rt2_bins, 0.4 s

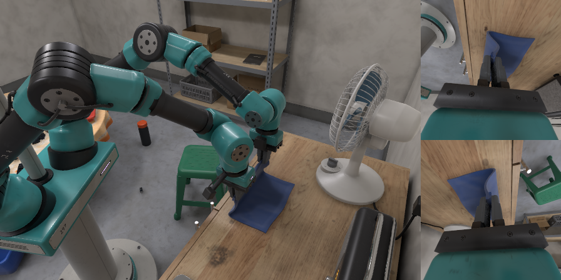R 690 -47 912, 7 9 -99, -91 42 -3, 8. L 762 115 913, 0 -11 -99, 91 -42 4, 7. Camera 737 -603 1525, -17 78 -60, 98 18 -4

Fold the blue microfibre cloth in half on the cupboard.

0 130 127 128 128 128 128 241 130 127 127 128 128 128 240
